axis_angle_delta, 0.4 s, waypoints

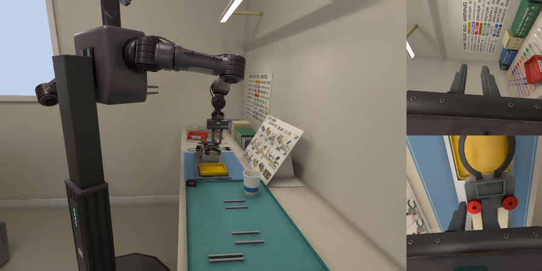R 487 -201 1010, 0 0 -100, -70 71 1, 26. L 446 263 1258, 94 -35 1, 1 0 -100, 24. Base. Camera -413 -919 1349, 72 65 -26, 67 -74 2

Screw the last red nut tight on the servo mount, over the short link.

right position: 0.0 0.1 0.0; rotation: 0.00 0.00 -1.00 39.7; gripper: 1.9
left position: 0.0 0.0 0.0
base: 0.0 0.0 0.0
